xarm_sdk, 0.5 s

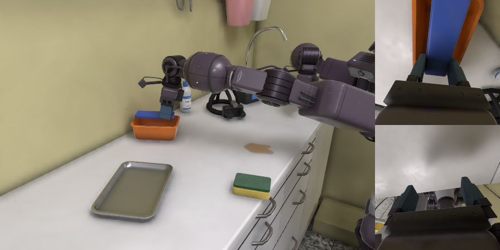R 560 0 948, 0 0 -100, 0 -100 0, 94. L 919 472 953, 18 9 -98, 48 -88 0, 49. Camera 260 1326 1358, 51 -77 -39, -83 -55 0
right.set_servo_cartesian([559.7, 0.5, 948.2, -180.0, 0.0, -0.1])
right.set_gripper_position(850)
left.set_servo_cartesian([919.2, 471.7, 953.2, 179.9, -11.4, 28.7])
left.set_gripper_position(442)

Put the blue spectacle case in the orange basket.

right.set_servo_cartesian([559.8, 0.5, 948.1, -180.0, 0.0, -0.1])
left.set_servo_cartesian([916.7, 467.5, 910.1, 179.9, -11.4, 27.5])
left.set_gripper_position(344)
